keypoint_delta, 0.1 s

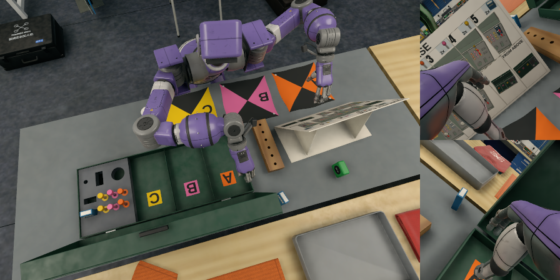R 114 879 239, 0 100 0, 37 0 -93, 66, tips 15 6 124, 24 87 125, 6 87 125, -10 40 66. L 439 871 589, 0 100 0, -16 0 99, 96, tips 15 12 123, 21 -106 124, 4 -106 125, -13 -107 122. Base. Camera 1022, -2 93 38, 100 2 0

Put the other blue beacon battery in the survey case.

R549505496495500502506500497t500500500i500499500m500500500r500500500 L500500500500500500500500500
